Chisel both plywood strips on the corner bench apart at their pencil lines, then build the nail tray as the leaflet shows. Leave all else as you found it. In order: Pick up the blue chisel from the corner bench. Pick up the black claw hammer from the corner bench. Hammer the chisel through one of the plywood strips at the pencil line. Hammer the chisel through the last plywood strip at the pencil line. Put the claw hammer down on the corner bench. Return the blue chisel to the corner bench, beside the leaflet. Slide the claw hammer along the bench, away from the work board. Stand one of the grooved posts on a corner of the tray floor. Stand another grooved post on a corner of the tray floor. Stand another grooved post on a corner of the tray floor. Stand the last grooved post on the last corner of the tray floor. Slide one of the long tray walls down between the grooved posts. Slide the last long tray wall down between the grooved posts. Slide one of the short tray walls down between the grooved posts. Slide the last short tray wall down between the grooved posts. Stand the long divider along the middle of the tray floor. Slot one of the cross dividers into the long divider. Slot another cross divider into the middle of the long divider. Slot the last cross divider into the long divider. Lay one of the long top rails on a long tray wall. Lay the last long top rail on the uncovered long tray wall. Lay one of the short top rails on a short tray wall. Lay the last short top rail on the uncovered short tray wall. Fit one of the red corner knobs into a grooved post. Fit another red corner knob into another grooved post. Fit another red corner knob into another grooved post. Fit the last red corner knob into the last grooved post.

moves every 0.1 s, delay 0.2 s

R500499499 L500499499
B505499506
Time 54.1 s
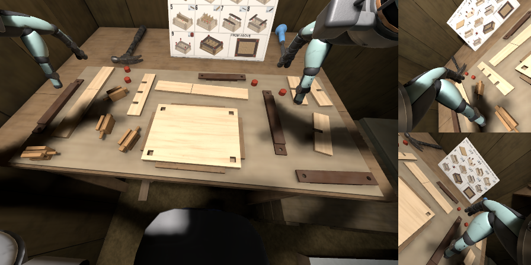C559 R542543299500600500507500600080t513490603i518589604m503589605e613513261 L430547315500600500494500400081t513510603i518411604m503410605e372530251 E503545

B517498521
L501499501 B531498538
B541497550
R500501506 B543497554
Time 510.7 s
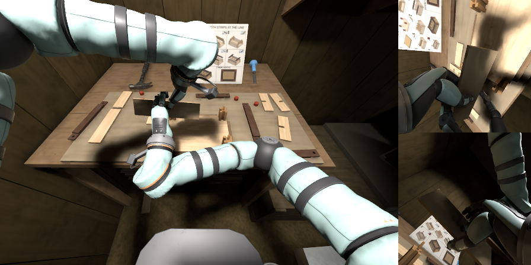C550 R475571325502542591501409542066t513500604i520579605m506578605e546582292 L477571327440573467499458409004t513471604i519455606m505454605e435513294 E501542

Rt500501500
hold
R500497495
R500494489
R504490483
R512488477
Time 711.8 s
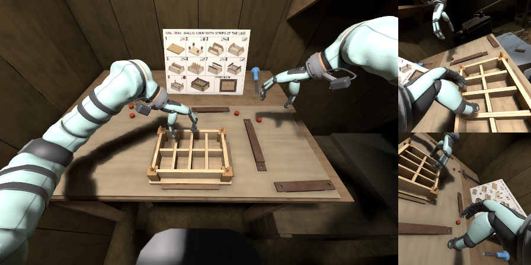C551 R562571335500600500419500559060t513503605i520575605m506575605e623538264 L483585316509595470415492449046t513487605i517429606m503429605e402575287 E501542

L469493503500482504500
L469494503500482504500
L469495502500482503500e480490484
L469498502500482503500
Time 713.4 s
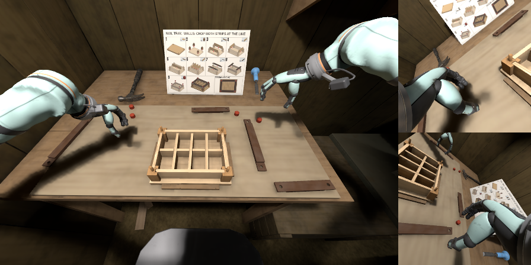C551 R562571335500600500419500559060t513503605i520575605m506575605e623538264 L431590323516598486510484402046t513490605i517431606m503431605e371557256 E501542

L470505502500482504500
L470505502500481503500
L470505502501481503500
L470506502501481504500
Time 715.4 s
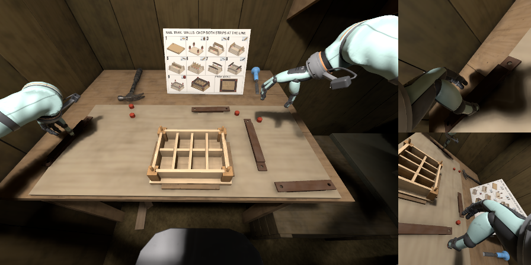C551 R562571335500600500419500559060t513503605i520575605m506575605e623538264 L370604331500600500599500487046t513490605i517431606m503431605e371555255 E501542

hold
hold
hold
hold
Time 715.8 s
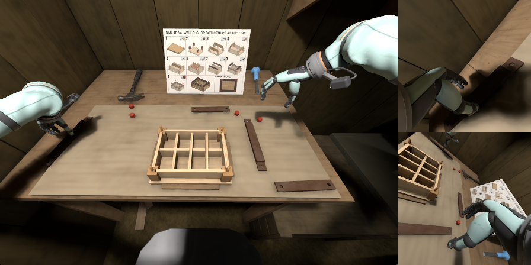C551 R562571335500600500419500559060t513503605i520575605m506575605e623538264 L370604331500600500599500487046t513490605i517431606m503431605e371555256 E501542

hold
L501498499
hold
L501499499
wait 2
L501507500
L502515501500501500500
L502516501
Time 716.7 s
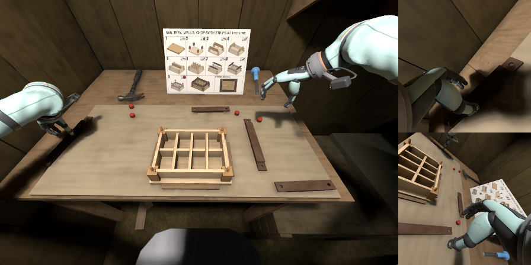C551 R562571335500600500419500559060t513503605i520575605m506575605e623538264 L370605331500600500599500487046t513490605i517431606m503431605e371556256 E501542

L501512500
hold
L501500499
hold
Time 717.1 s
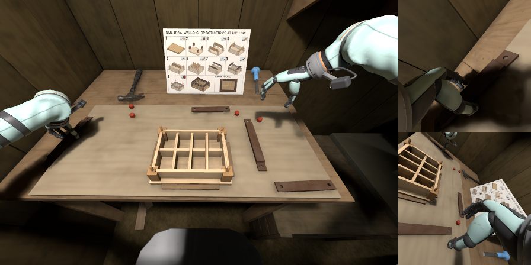C551 R562571335500600500419500559060t513503605i520575605m506575605e623538264 L371611331500600500599500486046t513490605i517431606m503431605e372559256 E501542

hold
Lt500498500i500503500m500503500
Lt500495500i500505500m500505500
L500499499m500505500
Li500505500m500505500
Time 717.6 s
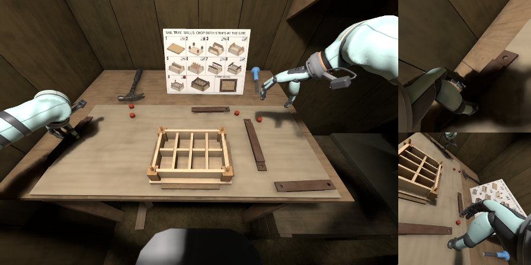C551 R562571335500600500419500559060t513503605i520575605m506575605e623538264 L371611332500600500599500486043t513489605i517433606m504434605e371559257 E501542

Lt500495500i500506500m500505500
Li500506500m500505500
Lt500495500i500506500m500505500
Lt500494500i500507500m500505500
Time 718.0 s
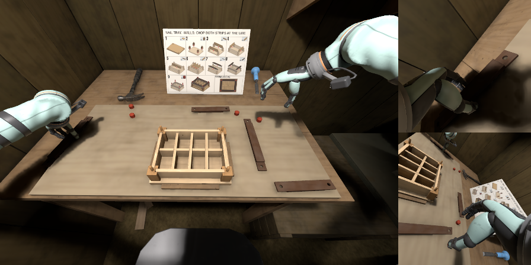C551 R562571335500600500419500559060t513503605i520575605m506575605e623538264 L371611332500600500599500486035t513487605i517440606m504440605e371559257 E501542

Li500507500m500505500
Lt500493500i500507500m500505500
Lt500498499i500501499m500506499
Lt500494499i500505499m500501500
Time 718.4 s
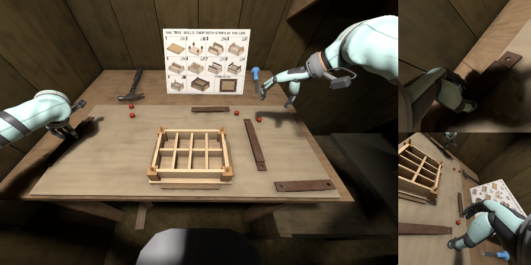C551 R562571335500600500419500559060t513503605i520575605m506575605e623538264 L371611332500600500599500486027t513485605i518446606m504445606e371559257 E501542

Lt501487497i500508497m500502498
Lt501480496i500512497m500503498
Lt502479495i499512496m500505498
Li499512496
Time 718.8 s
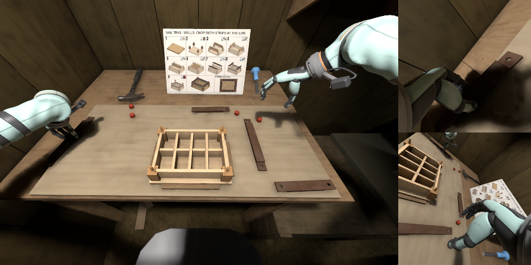C551 R562571335500600500419500559060t513503605i520575605m506575605e623538264 L371611332500600500599500486026t513485605i518447606m504446605e371559257 E501542

hold
L500498499
L500491499
L502483499
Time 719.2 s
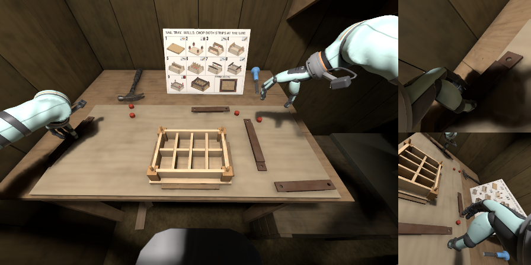C551 R562571335500600500419500559060t513503605i520575605m506575605e623538264 L371611332500600500599500486025t513484605i517447606m503446605e371559257 E501542

L511475498500504500500
L521470498500508500500
L535474497500511500500
L546481497500515500500
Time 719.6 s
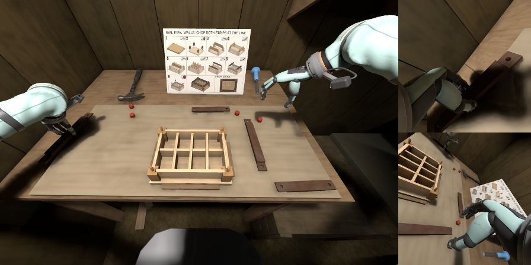C551 R562571335500600500419500559060t513503605i520575605m506575605e623538264 L376601331500600500598500480025t513483604i517447606m503446605e371554256 E501542

L552485497499517500500
L553486498499518500500
L554486498500518500500e509506518
L554486497500518499500e511506520
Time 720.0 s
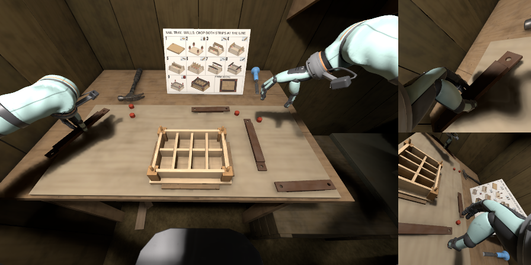C551 R562571335500600500419500559060t513503605i520575605m506575605e623538264 L397595330499600500590501457025t513483604i517446606m503446605e373552260 E501542

L554486497500518499500e513504522
L554486497500518499500e516502525
L554486497499518499500
L554486497499518499500e519493527
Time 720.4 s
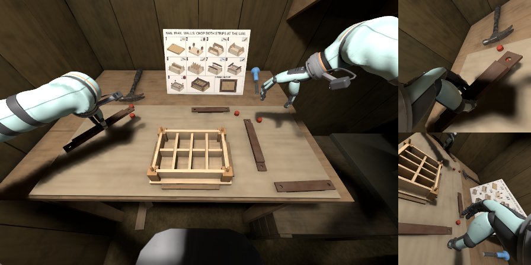C551 R562571335500600500419500559060t513503605i520575605m506575605e623538264 L423589329499600500573501432025t513483604i517446606m503446605e378554269 E501542

L554486497500518499500e523491528
L553486496500518499500e525489527
L553488496500518500500e527493527
L554490497500518499500
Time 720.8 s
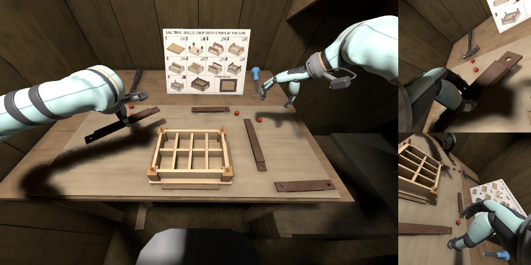C551 R562571335500600500419500559060t513503605i520575605m506575605e623538264 L443584328499600500555500417025t513483604i517446606m503446605e387549281 E501542

L555493497500519499500
L555496497500519499500
L554497497500518499500e537515522
L554498497500518499500e539519520
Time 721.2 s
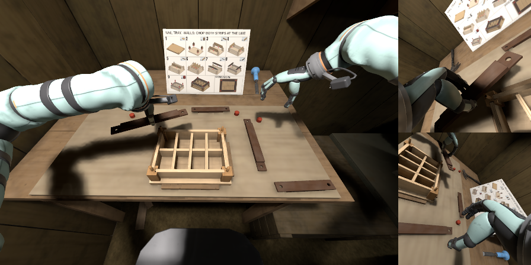C551 R562571335500600500419500559060t513503605i520575605m506575605e623538264 L467581327499600500530500405025t513483604i517446606m503446605e401549292 E501542

L551500496500518499500e539520516
L546502496500516499500e536521512
L533505497500511499500
L519510498500507499500
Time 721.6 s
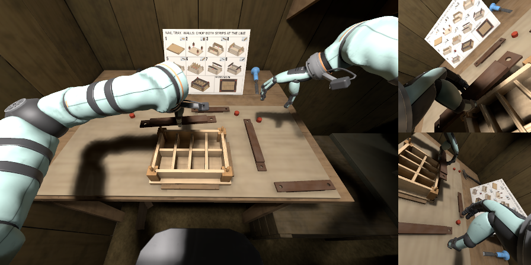C551 R561571335500600500419500559060t513503605i520575605m506575605e622538264 L489582326499600500504500400025t513483604i517446606m503446605e418556299 E501542

L507510499
L501506499501501499500
L499502499
hold
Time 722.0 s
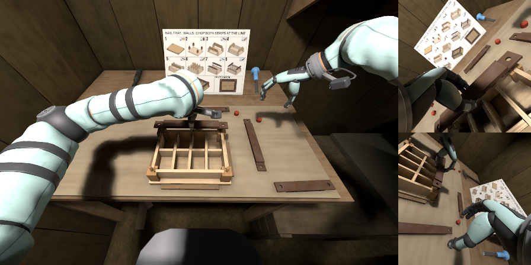C551 R561571335500600500419500559060t513503605i520575605m506575605e623538264 L495586326500600500498500400025t513483604i517446606m503446605e422562300 E501542

hold
hold
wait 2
L498499498
hold
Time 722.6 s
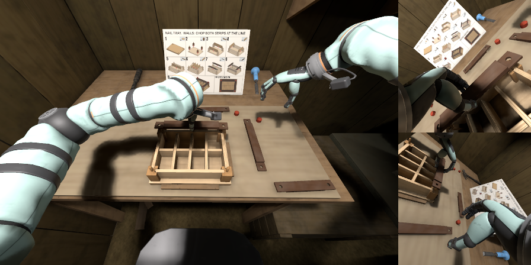C551 R562571335500600500419500559060t513503605i520575605m506575605e622538264 L494586326500600500498500400025t513483604i517446606m503446605e422562299 E501542

hold
L499498499
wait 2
L499499500
L499500501501499500500
L500500501
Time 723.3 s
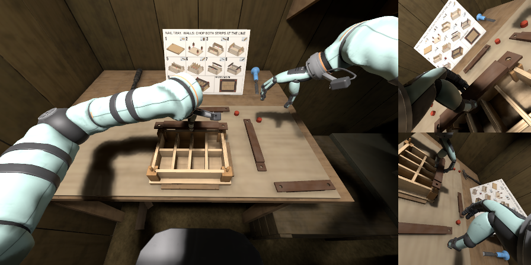C551 R561571335500600500419500559060t513503605i520575605m506575605e622538264 L494587326500600500498500400025t513483604i517446606m503446605e422563299 E501542

L500499501501499500500
hold
hold
hold
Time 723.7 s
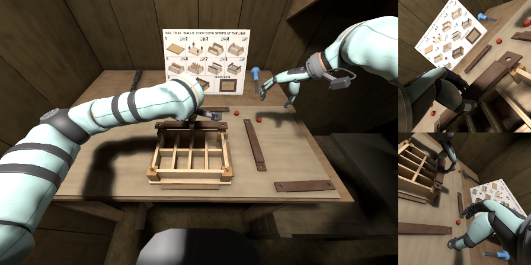C551 R561571335500600500419500559060t513503605i520575605m506575605e622538264 L494587327500600501499501400025t513483604i517446606m503446605e422563299 E501542

L499498498501500500500
L499499499502500500500
L499500499
L499501499
L499501499
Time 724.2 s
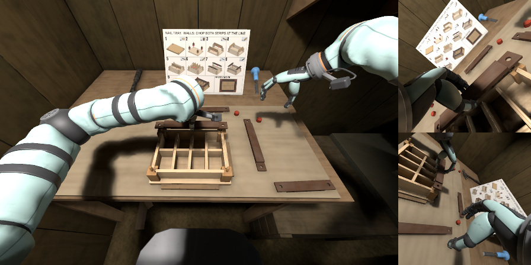C551 R561571335500600500419500559060t513503605i520575605m506575605e622538264 L494587327500600503499503400025t513483604i517446606m503446605e422563299 E501542

L499501499
L499501498
L499502498
hold
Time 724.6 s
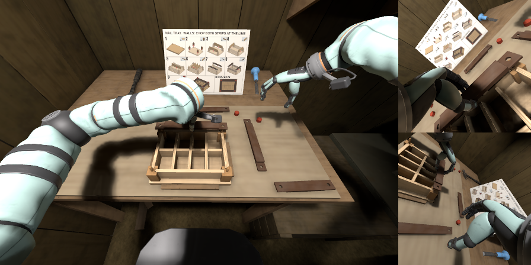C551 R561571335500600500419500559060t513503605i520575605m506575605e622538264 L495589327500600503499503400025t513483604i517446606m503446605e422564299 E501542

hold
hold
Lt501482496i500513495m500506497
hold
hold
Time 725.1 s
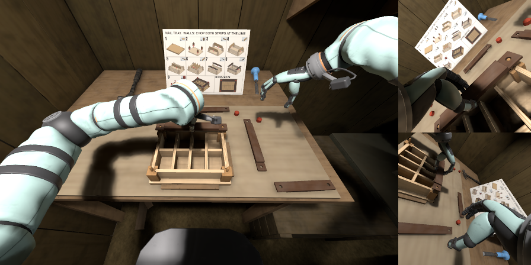C551 R561571335500600500419500559060t513503605i520575605m506575605e622538264 L495589327500600503499503400025t513484604i518447606m503446605e422565299 E501542

L499500499
L499501499
L499502499
L499503498
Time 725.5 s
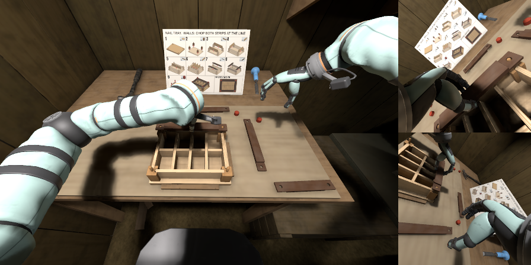C551 R561571335500600500419500559060t513503605i520575605m506575605e622538264 L495590327500600503500503400025t512484605i518447605m503446605e422565299 E501542

L499503498
L499503499
L499503499
L499503498
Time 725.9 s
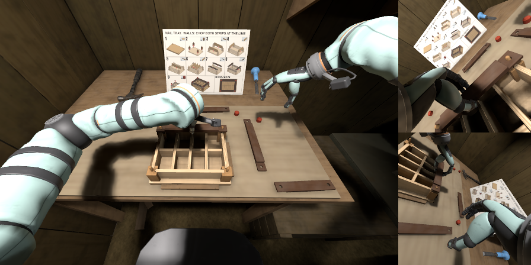C551 R561571335500600500419500559060t513503605i520575605m506575605e622538264 L495592327500600503499503400025t512484605i518447605m503446605e422567299 E501542

L499503498e501508498
L499502499e501508498
L499501499
hold
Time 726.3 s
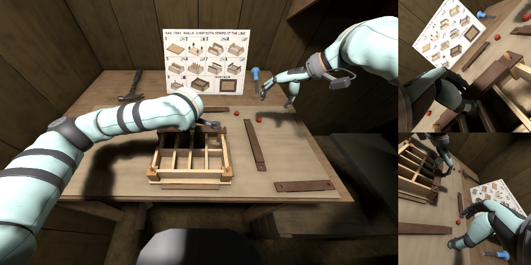C551 R562571335500600500419500559060t513503605i520575605m506575605e622538264 L494594327500600503500503400025t512484605i518447605m503446605e422569298 E501542

hold
hold
hold
Rt500499500i500502500m500501500
